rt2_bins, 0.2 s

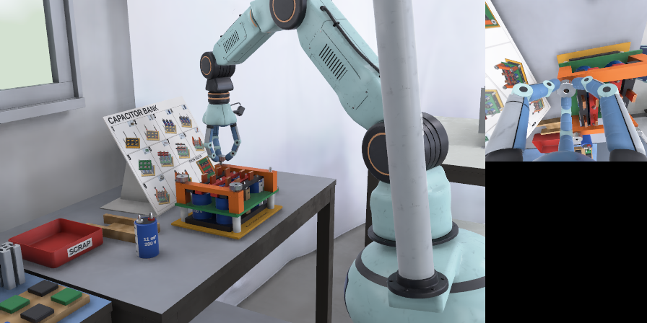R 514 -210 141, 0 1 -100, -76 65 0, 23, tips 0 -19 146, 17 9 146, -17 10 146. Base. Camera -218 948 493, 48 -84 -26, -87 -49 -2

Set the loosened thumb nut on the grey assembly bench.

0 128 128 128 128 128 133 241 128 128 128 128 128 128 128 128 128 128 128 128
